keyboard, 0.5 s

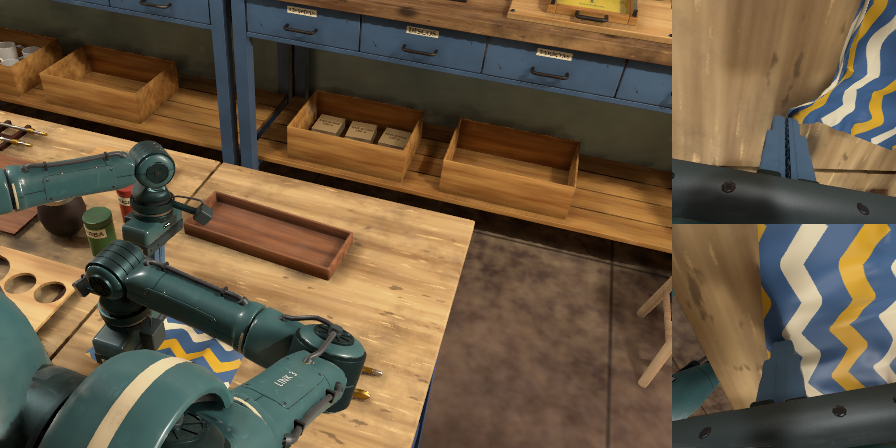R -260 803 624, 0 100 1, 32 -1 95, 0. L -279 794 816, -6 98 -19, -31 -20 -93, 2. Base. Camera 816, 2 63 77, 100 -4 0

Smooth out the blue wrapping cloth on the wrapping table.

R> s4 L> x2
